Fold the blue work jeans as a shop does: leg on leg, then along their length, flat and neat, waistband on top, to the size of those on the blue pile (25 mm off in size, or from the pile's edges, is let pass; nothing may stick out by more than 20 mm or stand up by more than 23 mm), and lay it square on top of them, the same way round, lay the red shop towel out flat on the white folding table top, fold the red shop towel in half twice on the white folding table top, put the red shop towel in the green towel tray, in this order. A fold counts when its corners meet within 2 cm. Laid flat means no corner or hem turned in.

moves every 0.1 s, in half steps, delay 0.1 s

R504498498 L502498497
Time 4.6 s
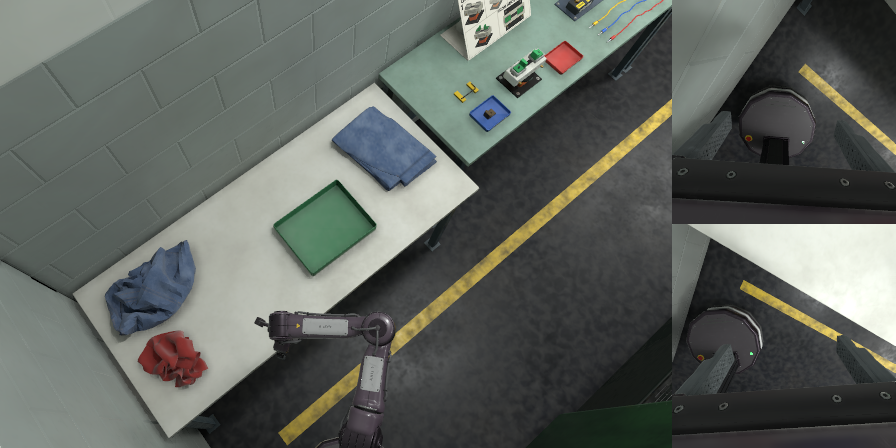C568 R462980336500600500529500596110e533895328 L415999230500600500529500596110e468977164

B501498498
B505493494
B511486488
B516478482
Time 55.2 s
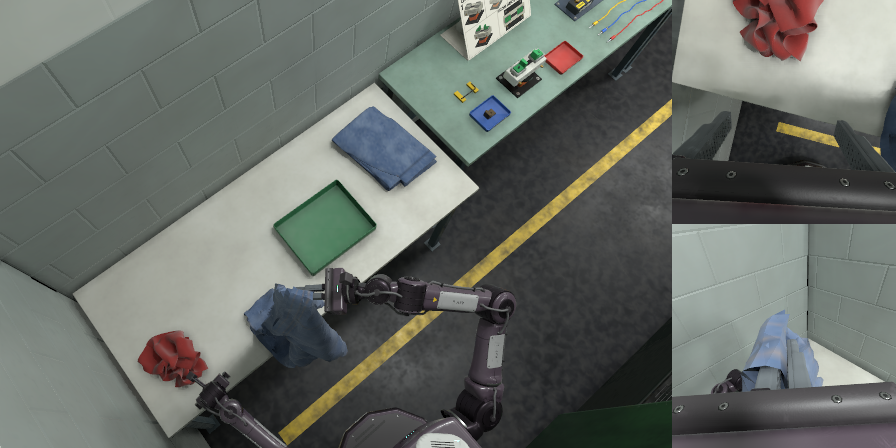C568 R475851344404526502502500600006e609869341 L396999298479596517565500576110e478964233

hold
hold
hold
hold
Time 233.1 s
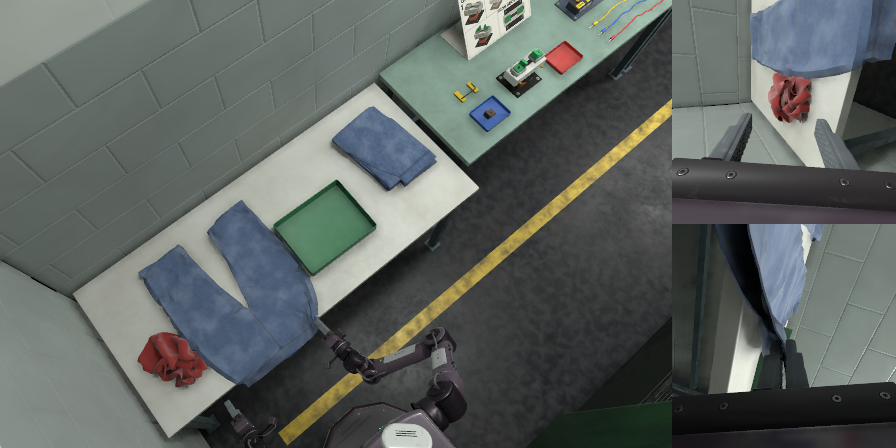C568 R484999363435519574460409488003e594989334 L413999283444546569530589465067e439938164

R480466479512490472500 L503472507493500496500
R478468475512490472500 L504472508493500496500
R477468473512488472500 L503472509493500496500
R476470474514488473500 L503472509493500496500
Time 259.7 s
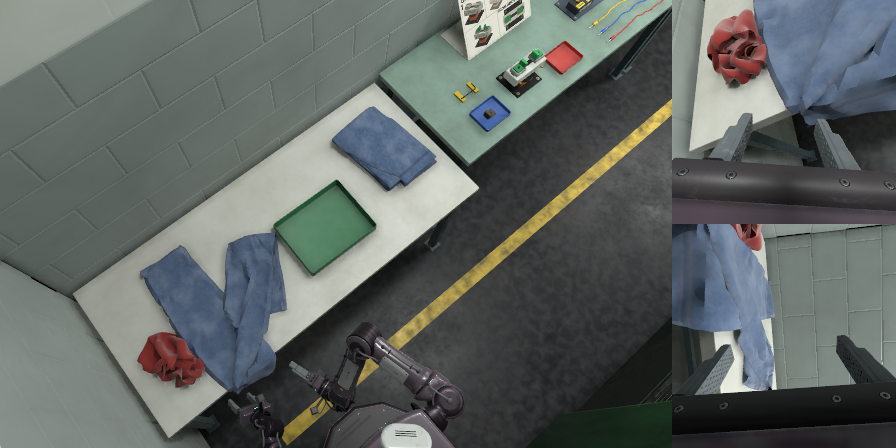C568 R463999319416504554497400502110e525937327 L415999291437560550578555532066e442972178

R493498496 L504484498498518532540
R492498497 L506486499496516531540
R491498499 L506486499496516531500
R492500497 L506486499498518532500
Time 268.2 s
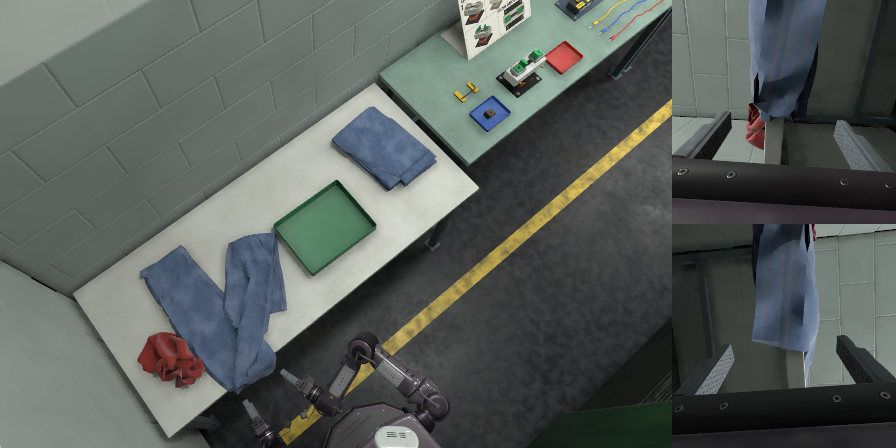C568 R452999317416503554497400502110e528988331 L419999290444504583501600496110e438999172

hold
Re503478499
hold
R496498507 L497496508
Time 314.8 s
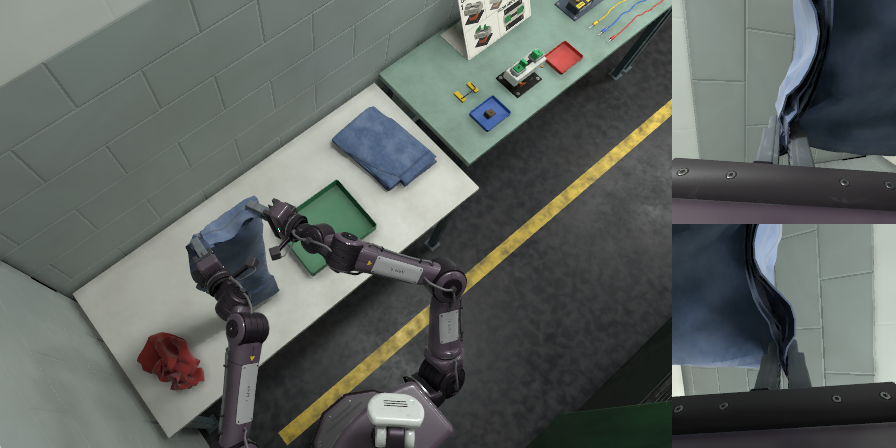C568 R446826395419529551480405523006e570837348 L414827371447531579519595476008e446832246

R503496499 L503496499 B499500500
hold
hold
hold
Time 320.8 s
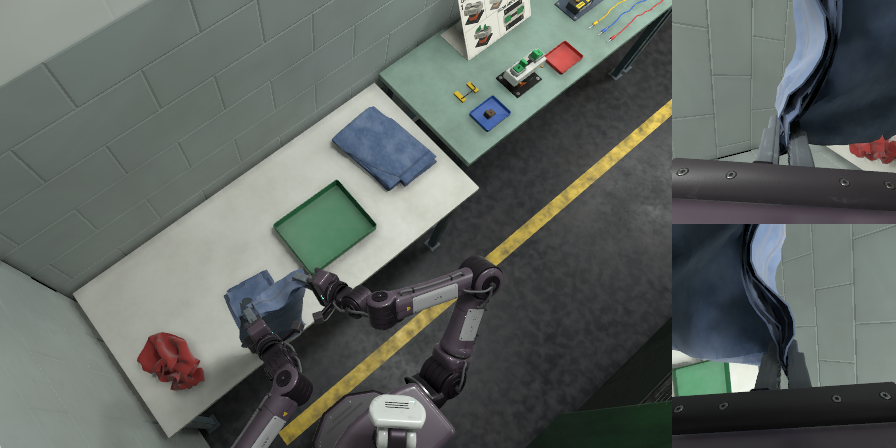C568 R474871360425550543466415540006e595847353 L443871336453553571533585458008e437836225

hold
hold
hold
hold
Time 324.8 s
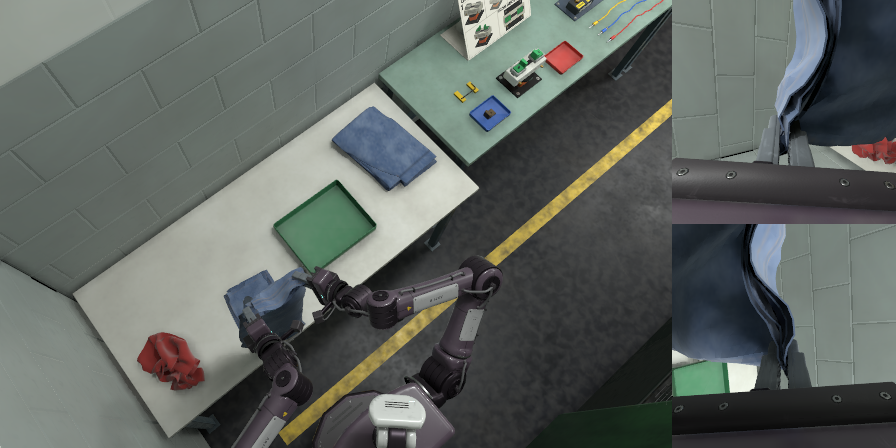C568 R474866361425549544467414539006e595847352 L442867337453552572532586460008e437836225

R497434501507500504500e493480486 L497436501507500504500
R496432502505500503500 L498438499505500503500
R496434502504500505500 L498438499505500503500
R496436502505500506500 L498438499507500504500
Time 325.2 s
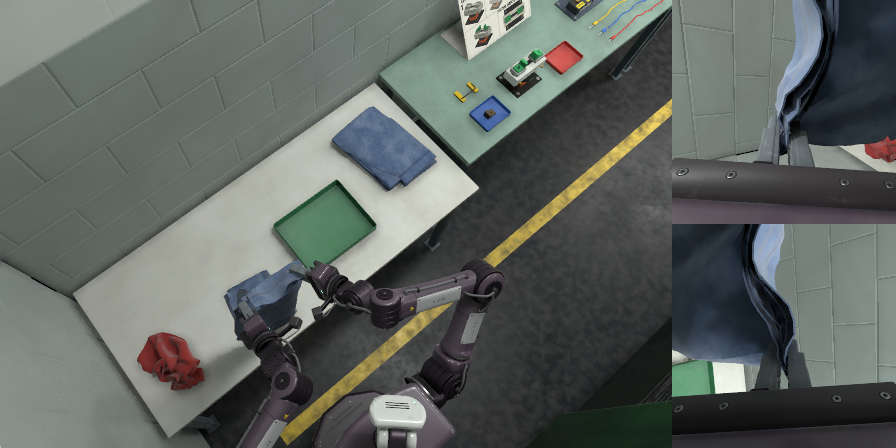C568 R473852361423545545469412536006e595842349 L441854337451548573530588463008e440833223

R496438502507500504500 L499436497505500506500
R496438502507500504500 L499434497505500506500e518486498
R497436501505500506500 L499432497507500504500
R500434500507500504500e490480483 L503434499507500504500
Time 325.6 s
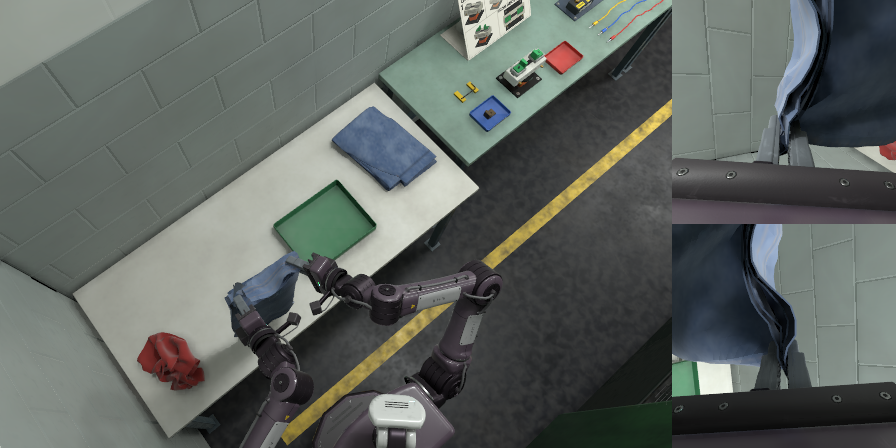C568 R471839363422541547472409532006e592839347 L440840338450543575527590466008e443831223

R501436503507500504500 L503436502507500504500
R502436501505500506500 L502436501508500506500
R500438500505502506500 L501436503508500506500
R498436499507502504500 L498434503507500504500
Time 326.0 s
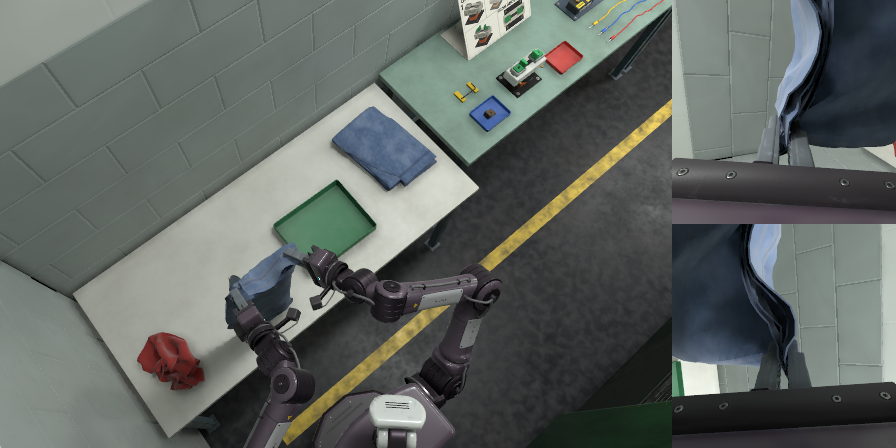C568 R471825364420536548475407529006e591835343 L440826339449538577524592470008e447828224

R498440499507500504500 L496436502507500504500e523486509
R499462497 L498460499
R502486497503500502500
L502496497
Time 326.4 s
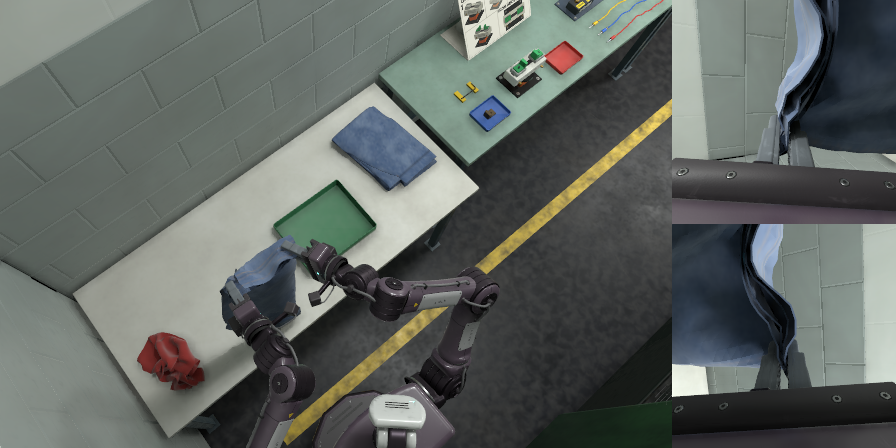C568 R470815364420533550477406525006e588832340 L440816340448535578522594473008e452825225

hold
hold
hold
hold
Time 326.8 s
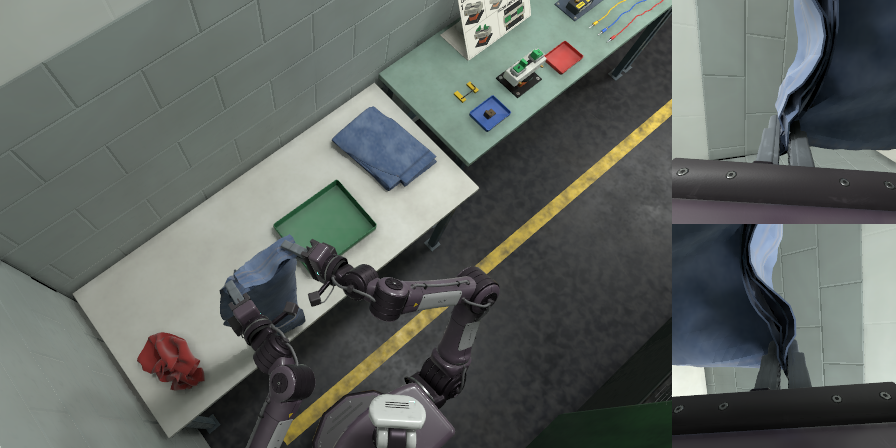C568 R470815364420532550478406525006e588832340 L439816340448535578522594473008e452825225

hold
hold
hold
hold
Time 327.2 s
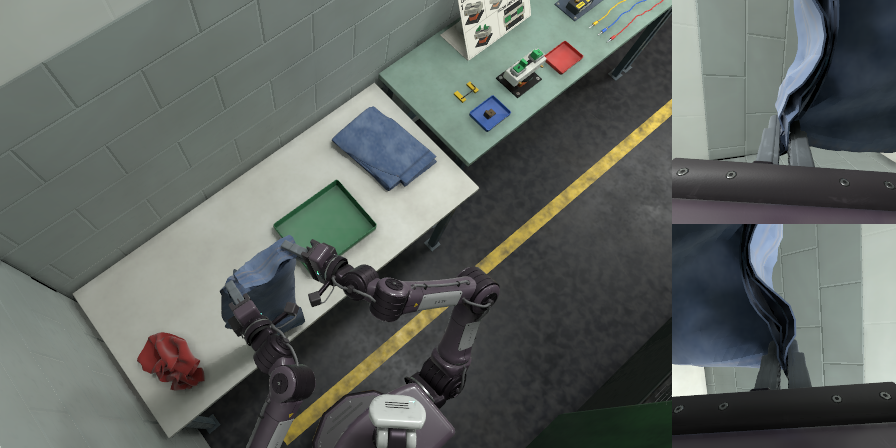C568 R470815364420532550478406525006e588832340 L439816340448535578522594473008e452825225

hold
hold
hold
hold
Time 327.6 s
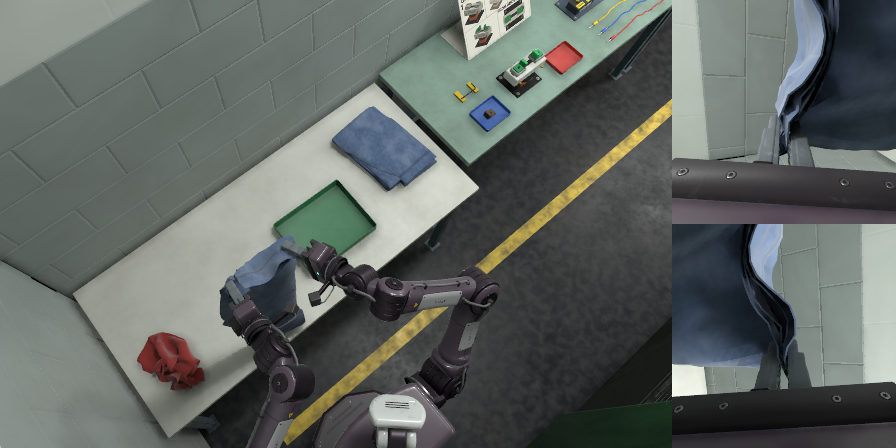C568 R470815364420532550478406525006e588832340 L439816340448535578522594473008e452825225

hold
hold
hold
hold
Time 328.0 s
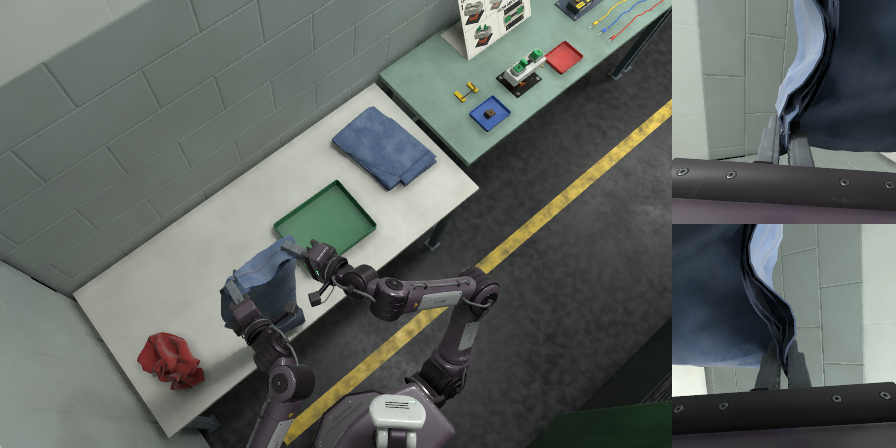C568 R470815364420532550478406525006e588832340 L439816340448535578522594473008e452825225

hold
hold
hold
hold
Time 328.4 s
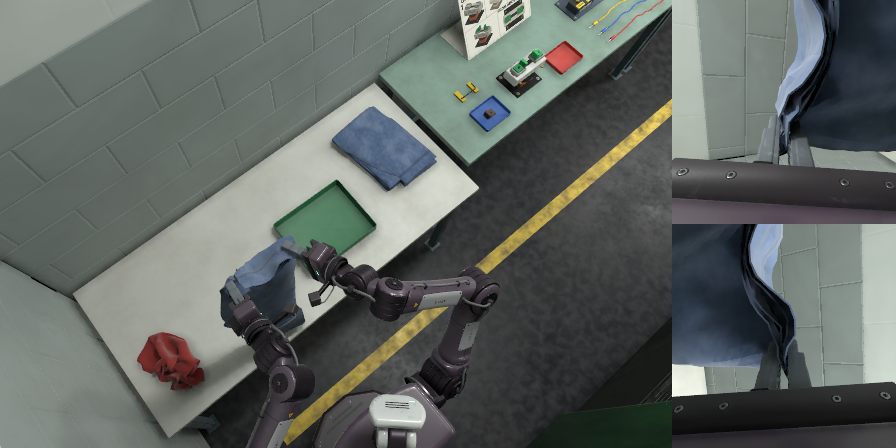C568 R470815364420532550478406525006e588832340 L439816340448535578522594473008e452825225

hold
hold
hold
hold
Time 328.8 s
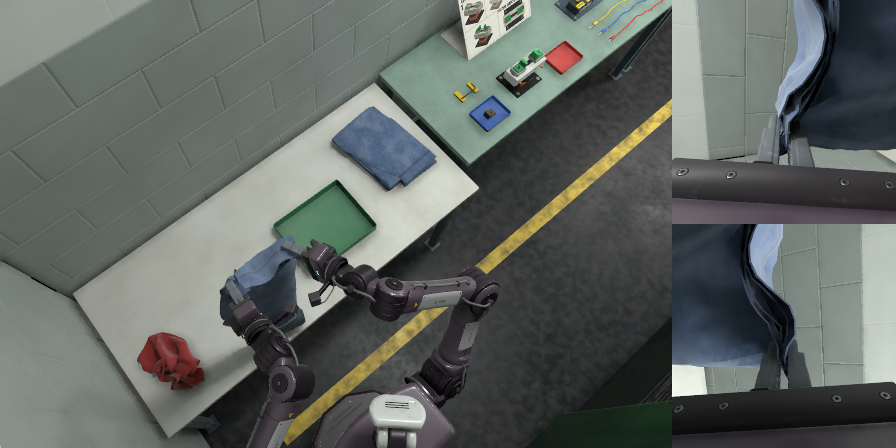C568 R470815364420532550478406525006e588832340 L439816340448535578522594473008e452825225

hold
hold
hold
hold
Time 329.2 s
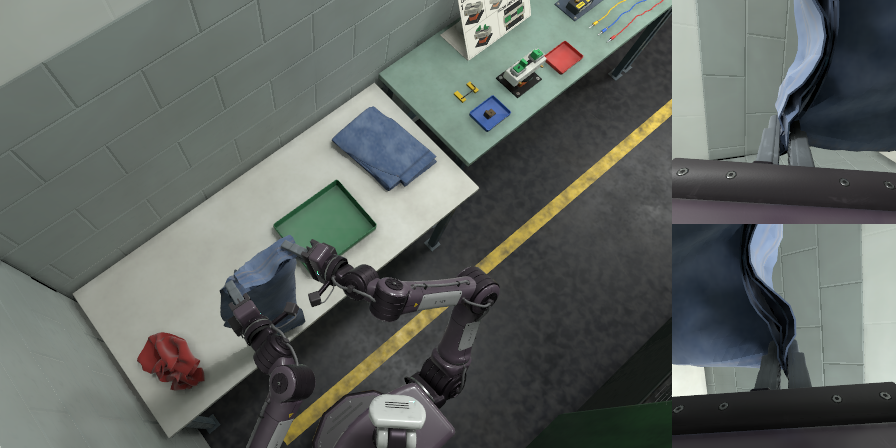C568 R470815364420532550478406525006e588832340 L439816340448535578522594473008e452825225

hold
hold
hold
hold
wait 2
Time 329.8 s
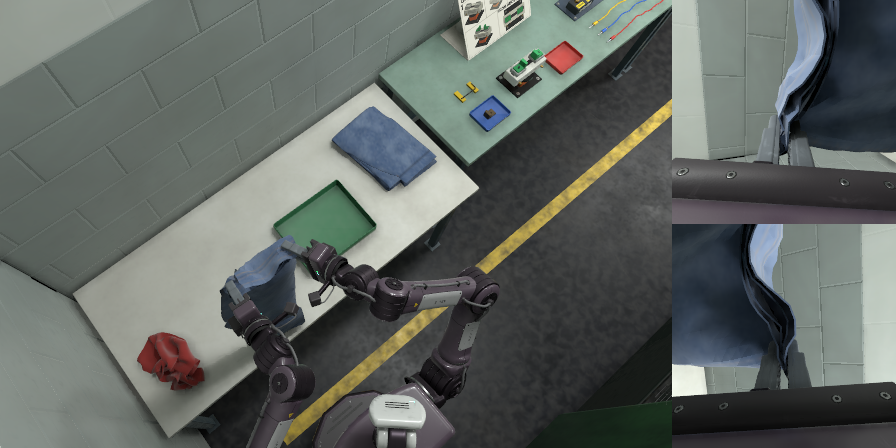C568 R470815364420532550478406525006e588832340 L439816340448535578522594473008e452825225

hold
hold
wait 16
R502476497e493490488 L501476498
R504454498503500502500 L498454499503500502500
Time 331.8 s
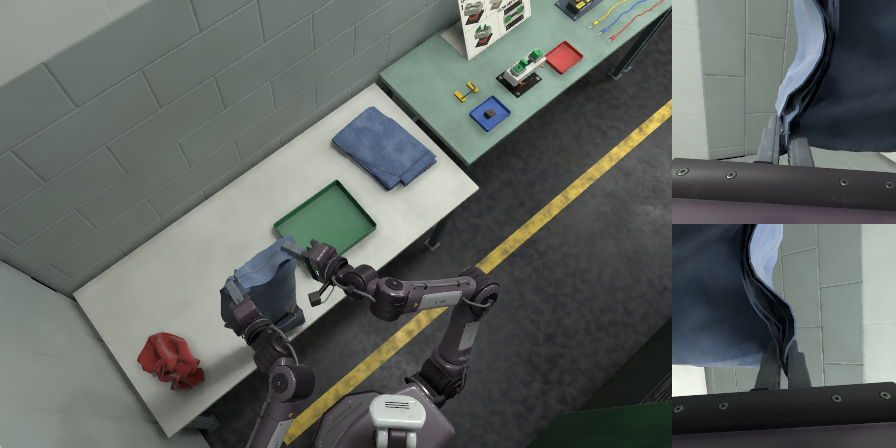C568 R470815364420532550478406525006e588832340 L439816340448535578522594473008e452825225

R503444499 L499444497
R500446500 L499442497503500502500
R501446503503500502500 L497442501
R501446503 L493444503503500502500
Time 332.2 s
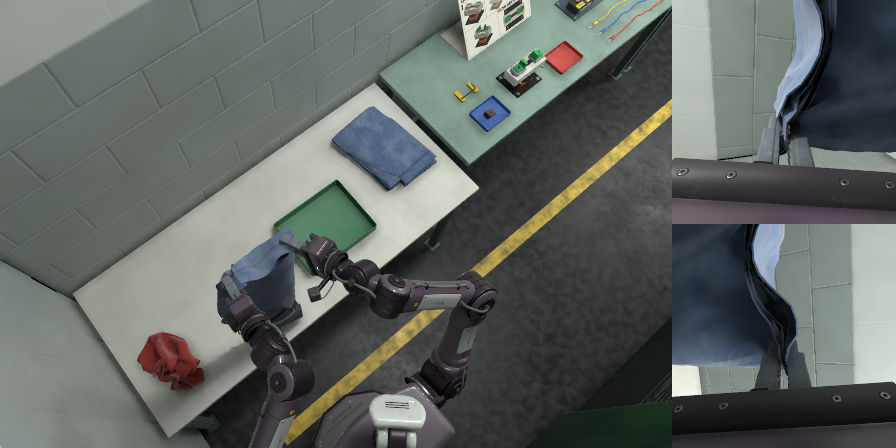C568 R470803365419531550478405524006e583827335 L439804341448534578521594474008e458822230

R501444503502500504500 L495444504505500503500
R497448501 L499448502
R499468497503502502500 L501468498
R503486495
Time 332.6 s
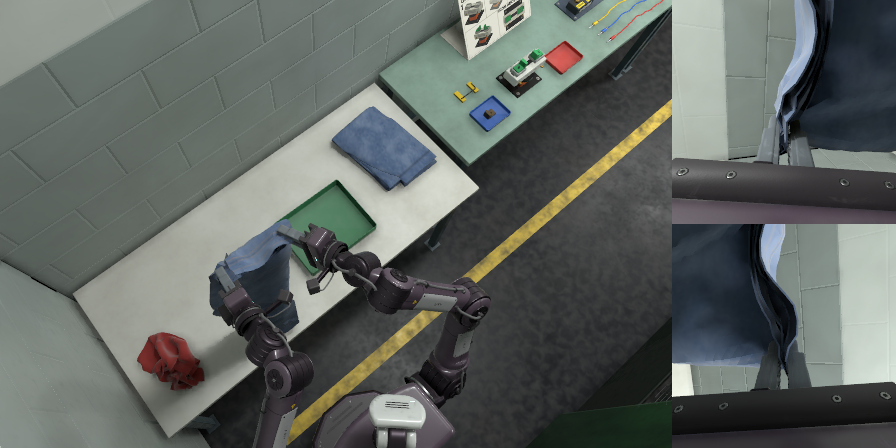C568 R469794366419530550479405524006e579825331 L437794342447532579520595475008e463821234

L502494494
hold
hold
hold
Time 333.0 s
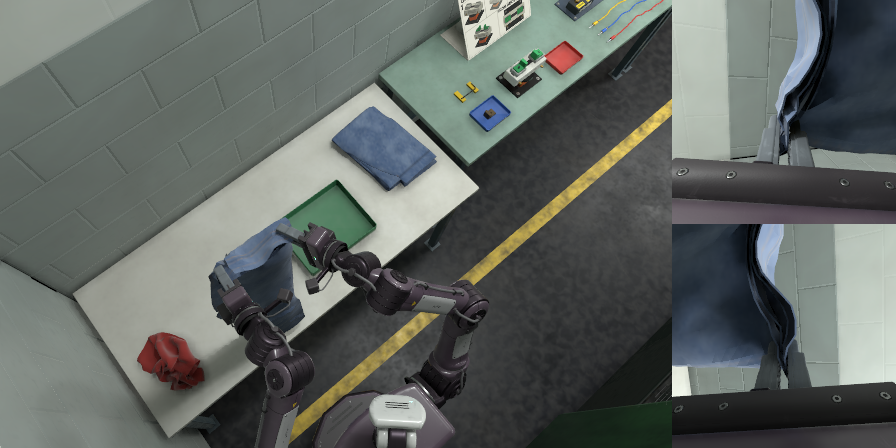C568 R469792366419529551480405523006e578824330 L437793342447532579520595475008e464820234

hold
hold
hold
hold
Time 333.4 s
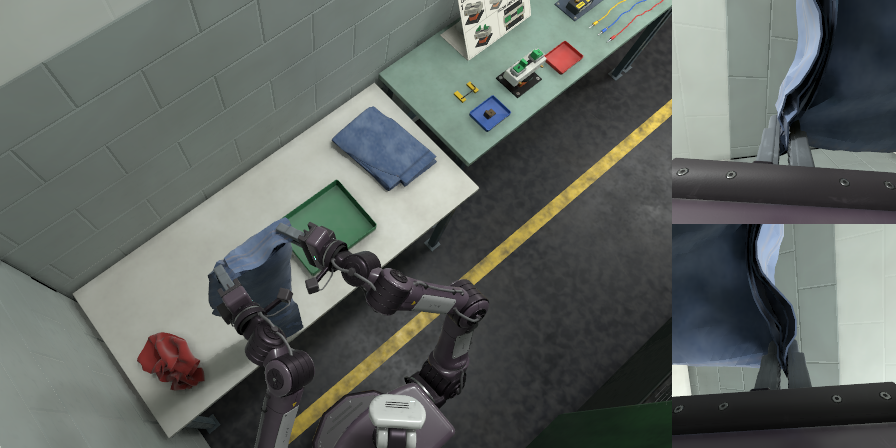C568 R469792366419529551480405523006e578824330 L437793343447532579520595475008e464820234

hold
B503500500
B508500500
B515500500
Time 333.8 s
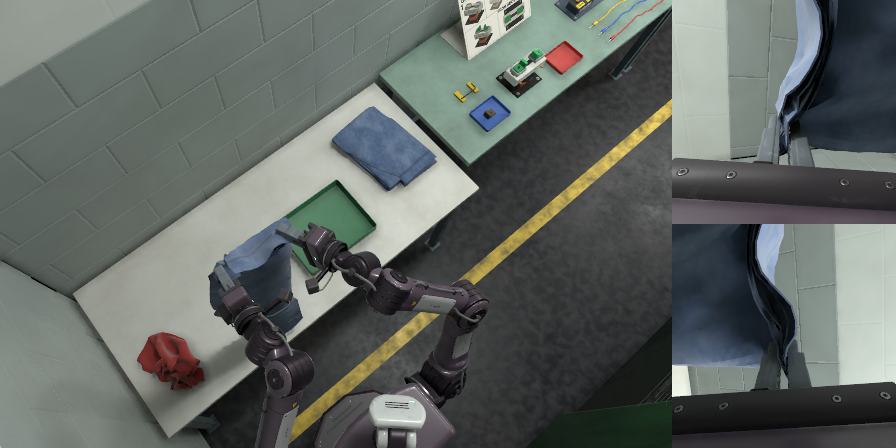C568 R469792366419529551480405523006e578824330 L437793342447532579520595475008e464820235

L496500502502500501500 B522500500
B528500500
B533500501
B537500501
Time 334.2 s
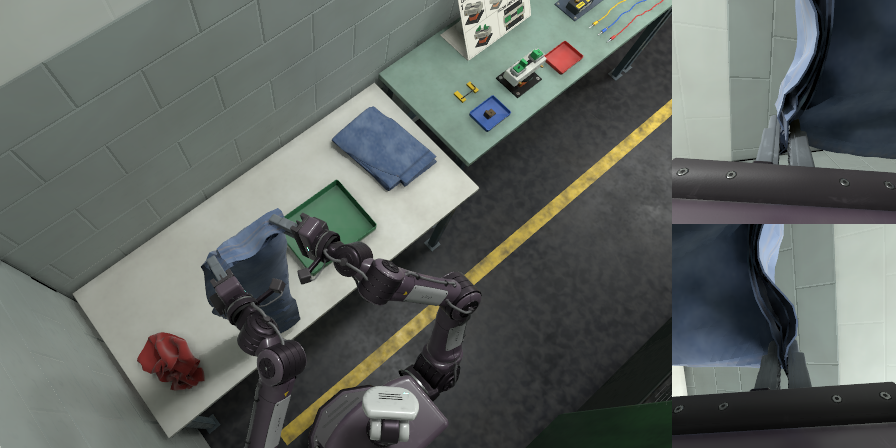C568 R462792375419529551480405523006e569824341 L430793351447531579520595475008e455821245

B540501500
B544501500
B546500501
B547500501
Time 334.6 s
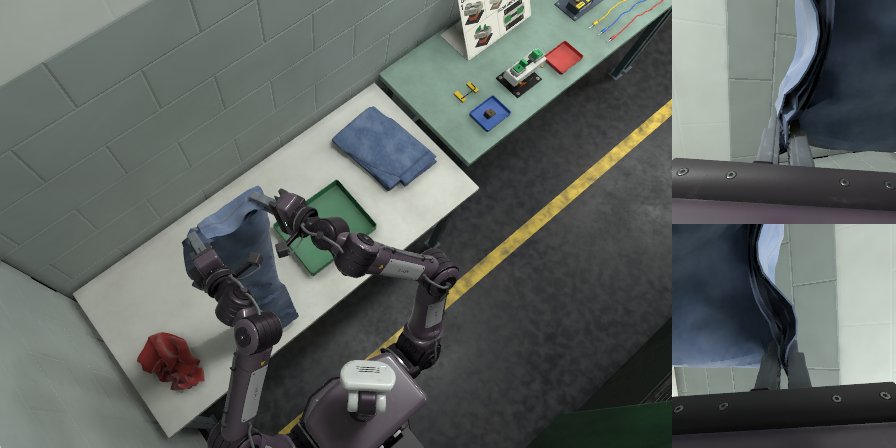C568 R450792389419529551480405523006e557824355 L418793365447531579520595475008e443820259

B548500500
B548500500
B546500501
B544500501
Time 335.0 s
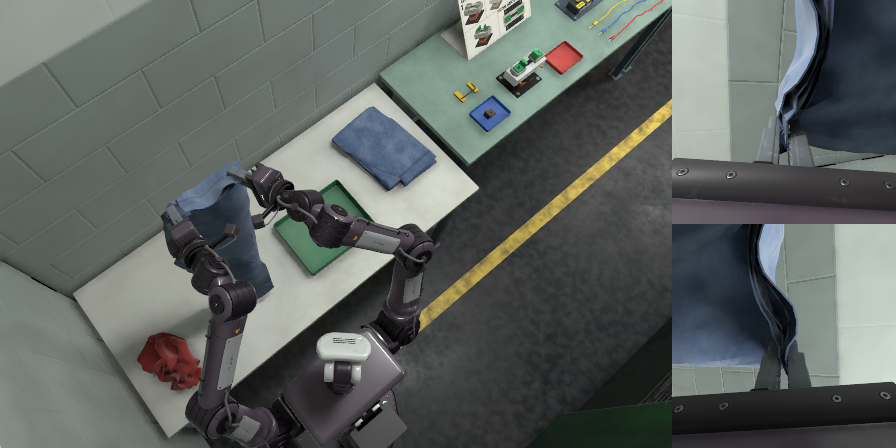C568 R438792404419529551480405523006e547824368 L406793380447532579520595475008e433820272

B541500500
B537500500
B532500500
R506496492 B527500500
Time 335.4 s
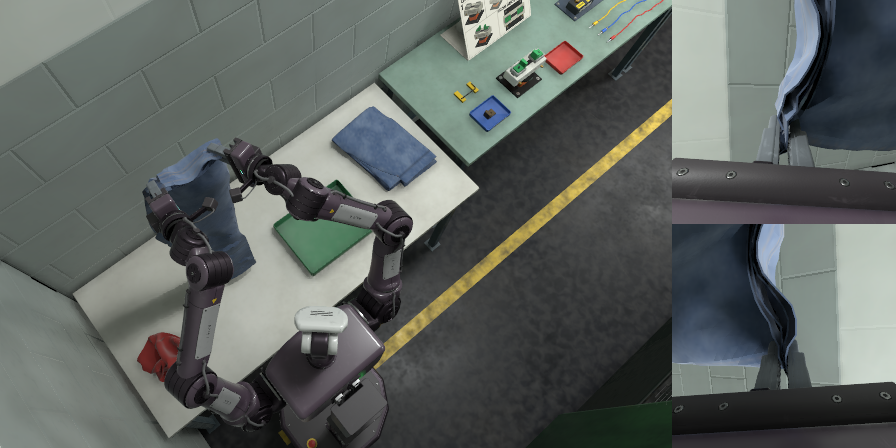C568 R426793418419529551480405523006e536824382 L394793395447532579520595475008e421820285

B521501500
L504496493 B515501500
B509500500
hold
